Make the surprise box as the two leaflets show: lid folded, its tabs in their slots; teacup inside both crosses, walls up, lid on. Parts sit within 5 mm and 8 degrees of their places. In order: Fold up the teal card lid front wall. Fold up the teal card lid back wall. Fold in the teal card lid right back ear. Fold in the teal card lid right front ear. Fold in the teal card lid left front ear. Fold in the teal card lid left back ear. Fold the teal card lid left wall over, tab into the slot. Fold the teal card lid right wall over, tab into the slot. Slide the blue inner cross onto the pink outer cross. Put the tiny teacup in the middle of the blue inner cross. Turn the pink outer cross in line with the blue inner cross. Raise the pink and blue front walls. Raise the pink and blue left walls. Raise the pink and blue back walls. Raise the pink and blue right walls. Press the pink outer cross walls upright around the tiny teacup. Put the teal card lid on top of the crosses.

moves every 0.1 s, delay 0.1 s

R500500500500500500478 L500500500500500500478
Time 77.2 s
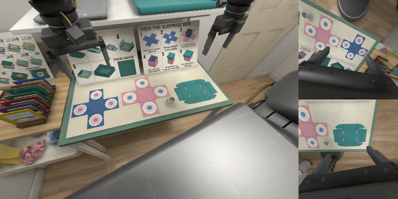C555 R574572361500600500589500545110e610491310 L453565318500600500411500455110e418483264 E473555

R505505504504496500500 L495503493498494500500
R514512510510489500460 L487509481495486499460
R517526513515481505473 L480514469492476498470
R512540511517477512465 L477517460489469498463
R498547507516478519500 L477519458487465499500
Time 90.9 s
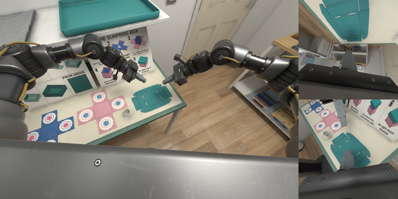C559 R522624348429571504506500600000e620569307 L496624351571570496506500600000e394566322 E503559

R507541543499506497500 L488531457500505502500
R507542544500507497500 L489531459501505502500
R507544541500507497500 L490533460501505502500
R508544537500507497500 L490535460500506502500
R505538525500505497500 L490536463500506502500e493517490
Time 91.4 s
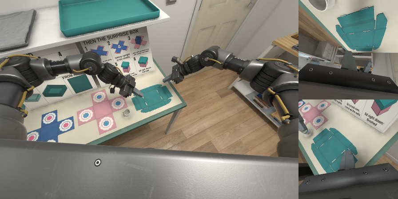C559 R525645370433574511517501599000e606578313 L490640330567573490515500599000e386577315 E503559

R502531515500504497500 L490537467500505502500
R500518506 L493532477500504502500
R500508502 L496526486500503502500
R501504500 L498517496
R501508499 L499513500
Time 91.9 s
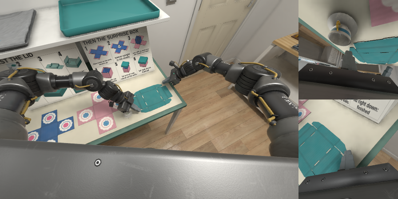C559 R526656375436576513521501598000e600581314 L487654318564575486522500598000e385583312 E503559

R501507497 L498507504
R502504495 L496504506
R507502491501499500500 L492501511500499500500
R512501488501498500500 L489500515500498500500
R515501486500498500500e518497493 L488500518500498500500
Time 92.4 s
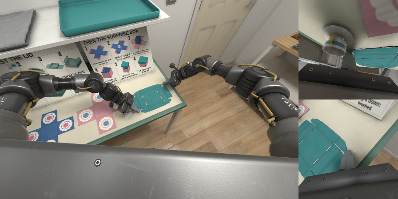C559 R528658373436576514521500598000e604583312 L484658321564575486521500598000e385584311 E503559

R514501486499497500500 L490500519500498500500
R513501485499497500500 L491500520500497500500
R512501484499497499500 L492500519500497500500
R512501483500497500500 L492500520500497500500
R510501484 L494500519501497500500
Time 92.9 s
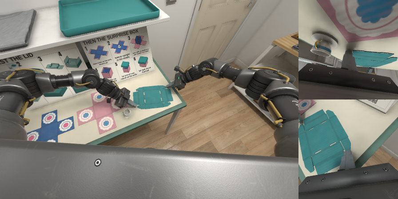C559 R534658366435575511517500599000e611582309 L480658329565575488517500599000e383583310 E503559

R507499491 L497498511
R502496496499499499500 L502496504
R491490488499498495500 L516491509500498499500
R479484476499498491500 L531488520499496497500e522498516
R472486466499498488500 L541490529499495496500
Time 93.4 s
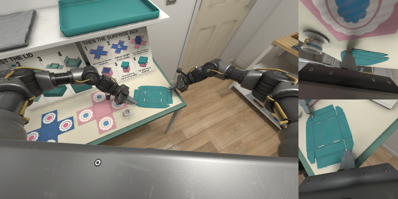C559 R534656359438578509514500599000e614579308 L482656337566574491513500599000e388582314 E503559

R470493463499498488500 L542497530500495496500
R469498462498497488500e477491515 L535503525500496497500
R468499462498497488500 L524507517500497498500
R468498463499498488500 L511505509
R468500462499498488500
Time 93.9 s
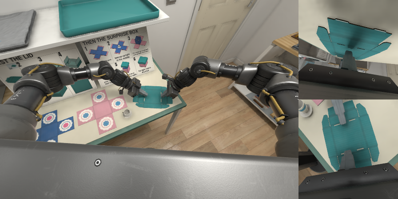C559 R519654340456589505510500600000e603576315 L499656349570571495507500600000e401585319 E503559

R468502462498497487500
R470506463498497488500
R476509471499498490500
R484510481499499493500
R493507490499499496500
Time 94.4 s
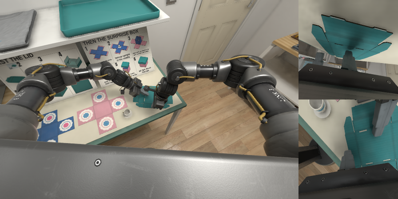C559 R505656324474596502506500600000e581576321 L499656349571571495506500600000e401585320 E503559

R498503496
hold
R500500500500500500500
hold
R500502500 L500502499
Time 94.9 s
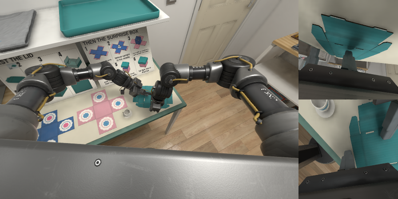C559 R504657322476597501506500600000e579576321 L499656349570571496506500600000e401585320 E503559

R501506500 L502506498500499500500
R502507501 L502509498
R502505503 L502509499
R501502505 L500508500
R500502507 L500509500
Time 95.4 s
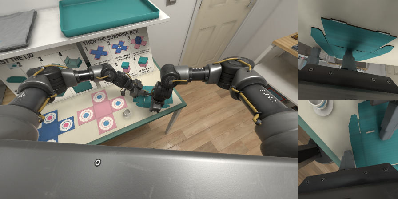C559 R504660323476597501506500600000e580578322 L500658349571570496505500600000e402587320 E503559

R500501507
R500500505
R500498504
R500495504
R500492504e499490503
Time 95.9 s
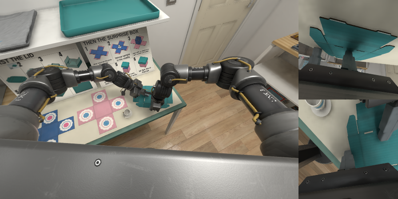C559 R504659324476597501506501600000e580577322 L500658349572570497505499600000e402587320 E503559

R500490506
R500490508
R500491509501500500500
R499494503
R498499491
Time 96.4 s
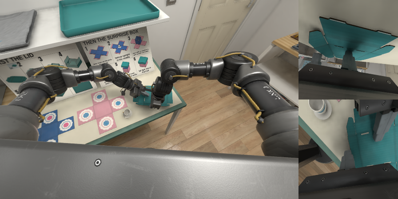C559 R504655326476597501505500600000e579573323 L500658349572570497505499600000e401587320 E503559

R498506486
R500514490
R501514501
R501509510
R501501513
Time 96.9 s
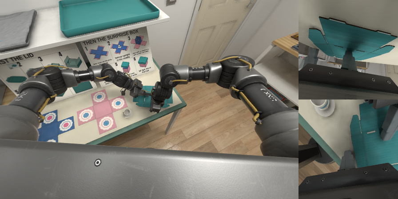C559 R504659323476597502506500600000e579577322 L500658349572570497505499600000e401587320 E503559

R500493509
R500489507
R500489509
R500490511
R501491512
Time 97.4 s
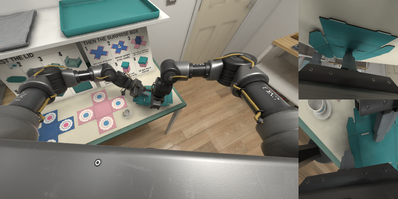C559 R504655327476597501505500600000e579574323 L500658349572570497505499600000e401587320 E503559

R501494512
R501498511
R501500513
R501501515
R501503517
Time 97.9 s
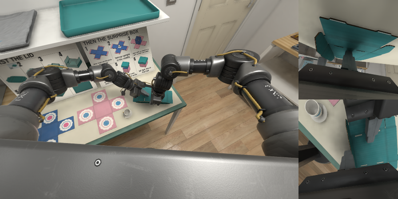C559 R504653332476597501505500600000e579572323 L500658349572570497505499600000e401587320 E503559

R500506517
R500510516
R500516513
R500519509
R500520505
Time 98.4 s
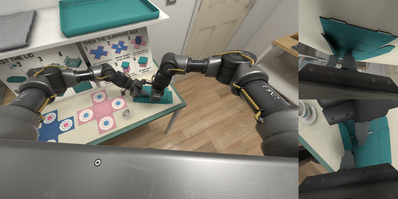C559 R504657339476597502505500600000e577573323 L500658350572570497505499600000e401587320 E503559

R500520503
R500520502
R500520502
hold
R501514501
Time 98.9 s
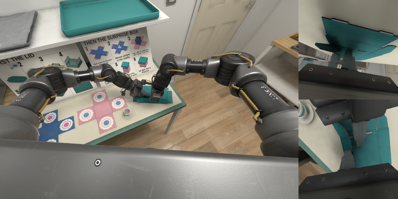C558 R504657340476597503505499600000e577574324 L500658350572570497505499600000e401588321 E503559

R501506501
R501498499e501495501
R500492495e501491502
R500488490
R499489486
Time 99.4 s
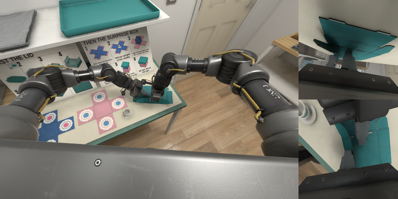C559 R505654336476597502505500600000e578571323 L500658349572570497505499600000e401587319 E503559

R499491483
R499494481
R500490495
R501481521
R502479544
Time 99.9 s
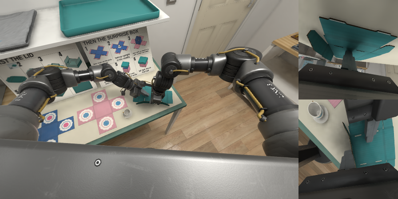C559 R504648334476597502506500600000e579568324 L500658349572570497505499600000e401587320 E503559

R501487555
R502499559
R503506560
R504513558
R503521555500500500500e455502499
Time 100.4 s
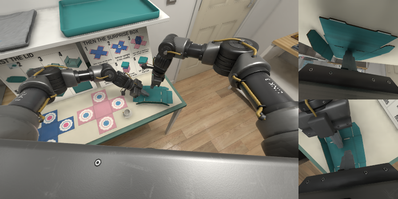C559 R506647362476597501505501600000e568564325 L500658349572570497505499600000e401587319 E503559

R503526545e452506496
R502527530
R502522515
hold
hold
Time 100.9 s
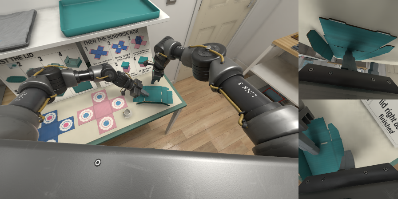C559 R507657375476597500505501600000e552568323 L500658349572570497505499600000e402587319 E503559

hold
hold
hold
hold
R500502502
hold
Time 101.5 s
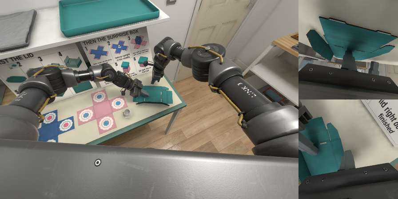C559 R507657375476597501505500600000e552568323 L500658349572570497505499600000e401587320 E503559

hold
R500502501
hold
hold
R500505500
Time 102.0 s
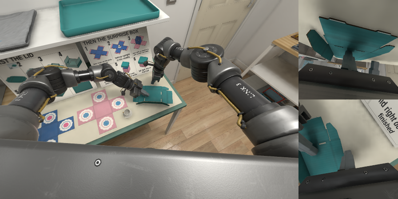C559 R507657375476597501505500600000e551568323 L500658349572570497505499600000e401587320 E503559

R500509498
R500508497
R499504496501500500500
R499502495
R500502494
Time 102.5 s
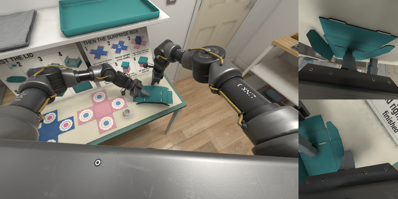C559 R507660373476597502505499600000e554570323 L500658349572570497505499600000e401587319 E503559

R500502495
R500501495
R499498495
R499495495
R499491495
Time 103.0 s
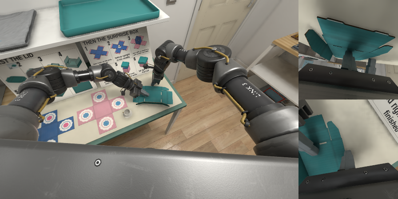C559 R507658372476597503506498600000e557569324 L500658349572569497505499600000e401587319 E503559

R498491494
R498491493
R499493494
R499498504
R500504514
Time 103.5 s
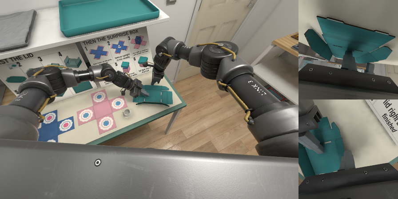C559 R507655371476597502505499600000e559566324 L500658349572570497505499600000e401587319 E503559

R500511514
R500515506499500500500
R500513496
R500505491
R500496492
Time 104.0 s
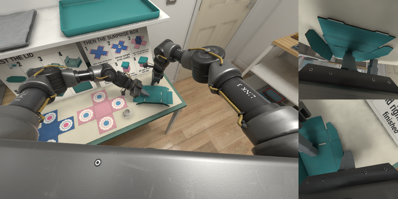C559 R507659373476597501505500600000e552570323 L500658349572569497505499600000e402587319 E503559

R499491494
R499490493
R499490492
R499491491
R499493491
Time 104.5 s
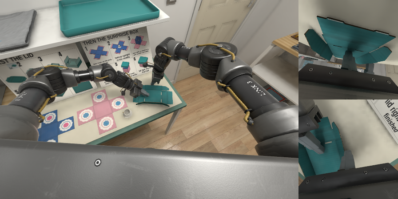C559 R506654369476597502506499600000e561567324 L500658349572570497505499600000e401587319 E503559

R499496491
R499498490
R500500487
R500502485
R500506484
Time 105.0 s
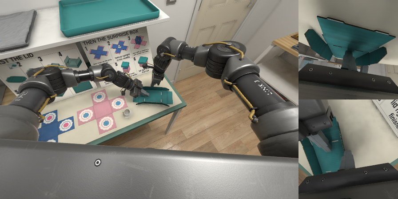C559 R506653364476597502505499600000e567567325 L500658349572570497505499600000e401587319 E503559

R500509485
R499514487
R499519489
R500520494
R500523496
